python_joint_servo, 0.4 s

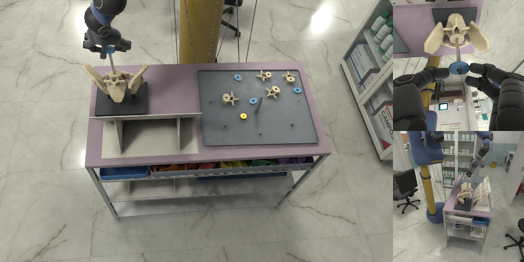R joints 18 124 -58 107 -73 34 -146, 177 -823 1247, -38 24 -89, -67 -73 9, 35, tips 0 -30 160, 15 30 161, -15 25 159. Torso joints 945. Base. Camera 1013 -1221 2159, -34 38 -86, 67 74 6
arm.servo_j([0.313, 2.159, -1.019, 1.864, -1.265, 0.588, -2.543])
arm.gripper.move(0.035)
arm.move_thumb(0.000, -0.030, 0.160)
arm.move_index(0.015, 0.030, 0.161)
arm.move_middle(-0.015, 0.025, 0.159)
torso.move(0.945)
base.move(0.000, 0.000, 0.000)

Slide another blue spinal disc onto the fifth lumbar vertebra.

arm.servo_j([0.276, 2.133, -1.064, 1.874, -1.140, 0.550, -2.496])
arm.gripper.move(0.020)
arm.move_thumb(0.000, -0.026, 0.158)
arm.move_index(0.015, 0.024, 0.158)
arm.move_middle(-0.015, 0.025, 0.160)
torso.move(0.946)
